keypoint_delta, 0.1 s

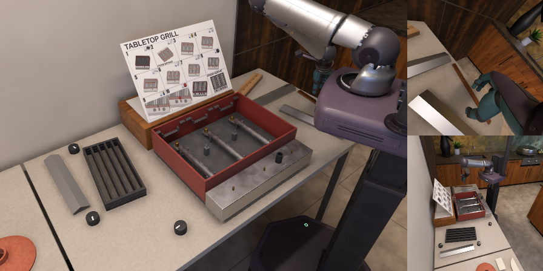R 493 700 1178, -1 100 -1, 54 1 84, 48, tips 15 16 124, 24 78 125, 6 79 125, -10 40 66, -21 39 60. Base. Camera 833, 0 64 77, 100 -1 0

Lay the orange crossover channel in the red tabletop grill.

R531508516495500515507499489t500503500i500498500m500498500r500500499l501500500 B500500500
